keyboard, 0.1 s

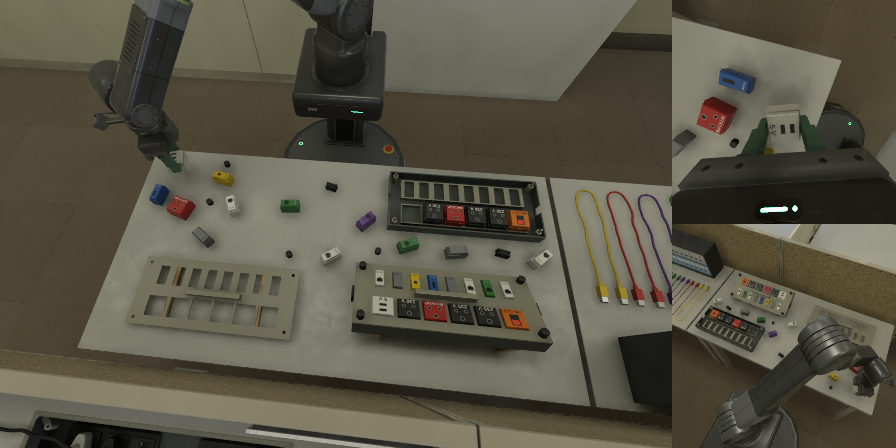R -414 650 479, 0 100 0, -20 0 98, 44. Base. Camera 1430, -2 91 42, 100 2 0

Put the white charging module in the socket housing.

> d12 r6 s3 q3 x12
